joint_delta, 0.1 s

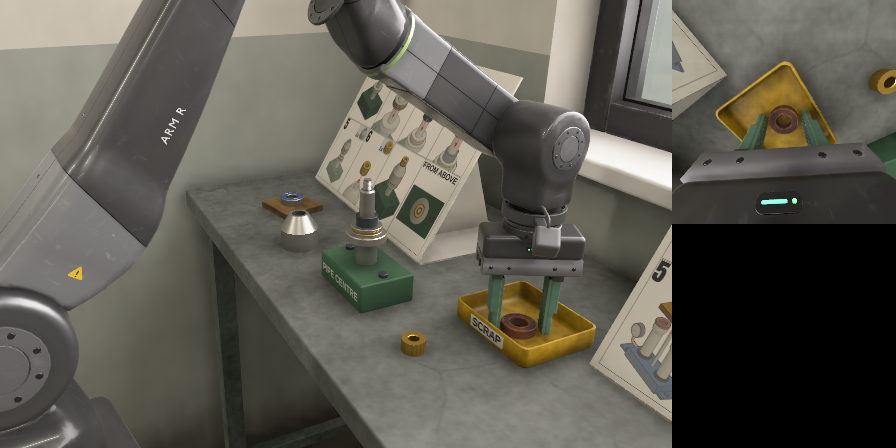R joints 6 45 78 0 57 -56, 595 -118 17, 0 0 -100, -78 63 0, 49. Torso joints 380. Base. Camera 28 -523 425, 54 74 -39, 81 -59 0

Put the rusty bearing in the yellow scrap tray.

R500501501500498501507 B500500500
